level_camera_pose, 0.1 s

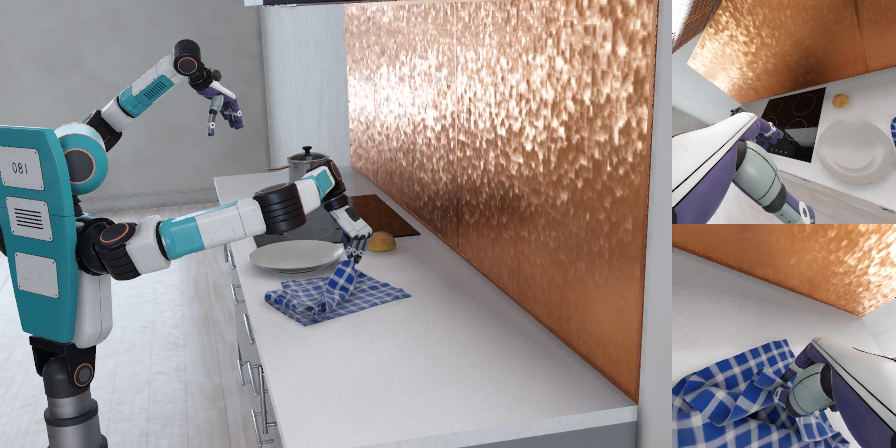R 15 617 1966, -17 98 9, 86 19 -46, 0, tips 16 41 122, 17 55 121, 7 33 74, -8 29 64, -17 31 56. L -310 301 2175, 0 100 0, -56 0 -83, 93, tips 15 10 122, 21 -103 119, 4 -105 123, -13 -106 119, -28 -102 98. Camera 1615, -1 26 97, 100 5 0
R504654742483598509586519454000t500500500i500500500m500500500r500500500l500500500 L423575794500600500444500417093t500500500i500500500m500500500r500500500l500500500

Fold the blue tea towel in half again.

R511657740482597513580523444000t502523489i504481492m500499496r500499499l501500501
